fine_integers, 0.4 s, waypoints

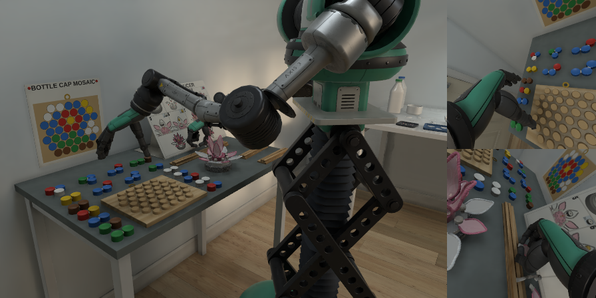R 386 -432 32, 4 0 -100, 93 37 3, 0, tips 18 35 106, 19 55 108, 7 43 68, -10 41 61, -21 40 55. L 549 14 166, 0 0 -100, -100 0 0, 96, tips 15 12 123, 21 -106 124, 4 -106 125, -13 -107 122, -28 -104 102. Base. Camera 279 882 476, 0 -95 -32, -100 0 1
38630,-43165,3231,17491,25765,370,0,1757,3533,10624,1867,5496,10798,663,4326,6822,-974,4064,6084,-2135,4020,5497,54939,1422,16588,22200,-22197,-40,9600,1511,1200,12309,2107,-10568,12422,401,-10623,12529,-1250,-10687,12155,-2812,-10440,10220,0,0,0

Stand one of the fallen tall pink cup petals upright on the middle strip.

37381,-44546,7708,19438,24269,472,34,1771,3797,10509,1936,5281,10621,649,4328,6846,-987,4043,6092,-2106,4017,5485,54932,1428,16591,22226,-22197,-18,9600,1511,1200,12309,2107,-10568,12422,401,-10623,12529,-1250,-10687,12155,-2812,-10440,10220,15,5,-2
